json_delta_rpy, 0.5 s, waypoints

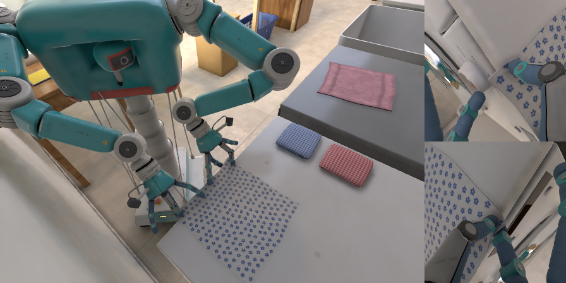R 523 191 11, 54 45 -71, -68 -26 -68, 0, tips 0 -4 125, 75 0 122, 0 3 127, -75 0 122. L 368 336 -6, 41 50 -76, 36 68 64, 38, tips 0 27 124, 94 0 111, 0 -25 123, -95 0 110. Camera 768 296 572, -65 1 -76, 8 100 -6

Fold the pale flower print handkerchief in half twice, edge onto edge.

{"right": {"position": {"x": 0.3, "y": 0.1, "z": -0.2}, "thumb": {"thumb_x": 0.0, "thumb_y": 16.7, "thumb_z": -10.2}, "index": {"index_x": 0.4, "index_y": 0.0, "index_z": -0.1}, "middle": {"middle_x": 0.0, "middle_y": -27.0, "middle_z": -16.5}, "ring": {"ring_x": -0.4, "ring_y": 0.0, "ring_z": -0.1}}, "left": {"position": {"x": -2.2, "y": -1.7, "z": 3.4}, "rotation": {"roll": 0.4, "pitch": 1.0, "yaw": -1.4}, "grip": 0.23, "thumb": {"thumb_x": 0.0, "thumb_y": -8.9, "thumb_z": -3.1}, "index": {"index_x": 2.6, "index_y": 0.0, "index_z": -2.5}, "middle": {"middle_x": 0.0, "middle_y": -0.9, "middle_z": -0.2}, "ring": {"ring_x": -1.8, "ring_y": 0.0, "ring_z": -1.8}}}
